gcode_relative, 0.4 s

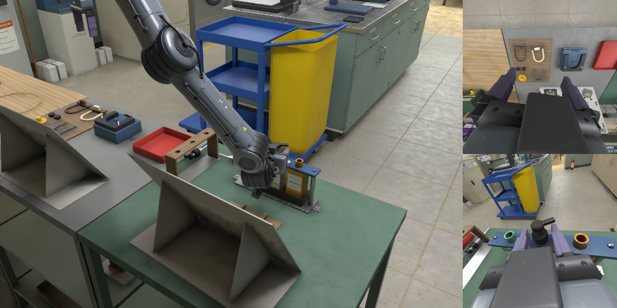R 379 -502 148, 87 43 -26, 44 -90 0, 46. L 264 381 358, 0 0 -100, 0 -100 0, 94. Base. Camera -417 -1161 782, 58 62 -53, 73 -69 -1

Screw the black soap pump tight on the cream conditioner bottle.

T1 G91 G1 X-22.1 Y-10.4 Z11.2 A-3.7 B0.9 C1.0 S45.5
